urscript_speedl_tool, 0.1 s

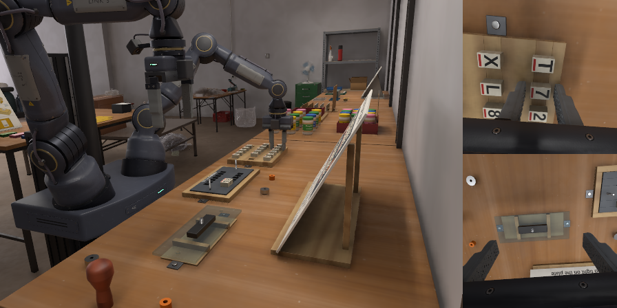R -123 106 709, 0 100 0, 37 0 93, 110. L 169 328 1299, 0 100 0, 92 0 -38, 36. Base. Camera 361, -1 26 97, 100 4 0

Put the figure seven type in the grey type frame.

speedl(in_tool([0.000, 0.000, 0.000, 0.00, 0.00, 0.00]), a=5) # right
rq_move(0) # right
speedl(in_tool([-0.006, 0.002, 0.005, 0.02, -0.01, 0.00]), a=5) # left
rq_move(225) # left
set_base([0.000, 0.000, 0.00])
